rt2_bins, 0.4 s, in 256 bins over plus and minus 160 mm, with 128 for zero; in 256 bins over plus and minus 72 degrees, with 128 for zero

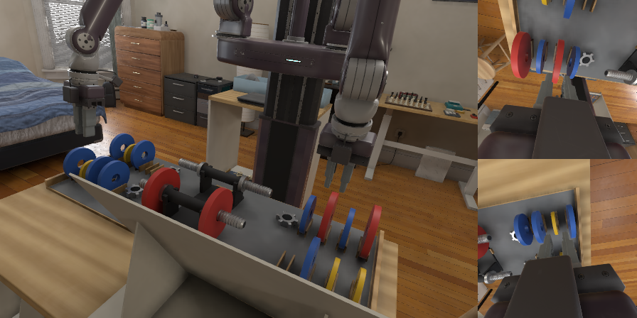R 531 -348 166, 12 -1 -99, 0 -100 1, 20. L 407 287 173, -20 0 -98, 0 -100 0, 20. Base. Camera 979 330 455, -81 -39 -43, -47 88 9

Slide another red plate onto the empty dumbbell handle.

0 128 128 128 128 128 128 200 122 128 104 128 127 128 167 128 128 128
